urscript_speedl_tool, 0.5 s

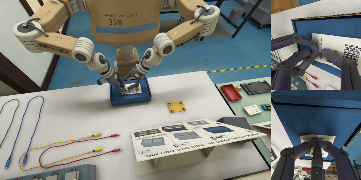R -60 582 396, 46 89 0, -15 8 99, 0, tips 0 -6 142, 0 5 143. L -47 569 402, -56 82 -13, 82 57 10, 25, tips 0 21 146, 0 -21 147. Base. Camera 659, 1 83 55, 100 -1 0

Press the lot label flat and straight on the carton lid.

speedl(in_tool([0.000, 0.000, 0.000, 0.00, 0.00, 0.00]), a=5) # right
rq_move(255) # right
set_thumb([0.000, 0.000, 0.000]) # right
set_index([0.000, 0.000, 0.000]) # right
speedl(in_tool([0.001, 0.026, -0.008, 0.00, 0.00, 0.00]), a=5) # left
rq_move(200) # left
set_thumb([0.000, 0.003, -0.001]) # left
set_index([0.000, 0.000, 0.000]) # left
set_base([0.000, 0.000, 0.000])
